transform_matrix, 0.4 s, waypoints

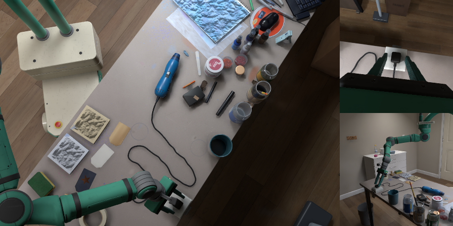R 595 510 72, 36 36 -86, 70 -71 0, 61. Camera 476 495 1353, -19 4 -98, 18 98 1
matrix: 0.611 0.703 0.364 0.595 0.605 -0.711 0.358 0.510 0.511 0.002 -0.860 0.072; gripper: 0.061

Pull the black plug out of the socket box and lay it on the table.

matrix: 0.615 0.698 0.366 0.600 0.601 -0.716 0.355 0.512 0.510 0.002 -0.860 0.060; gripper: 0.060
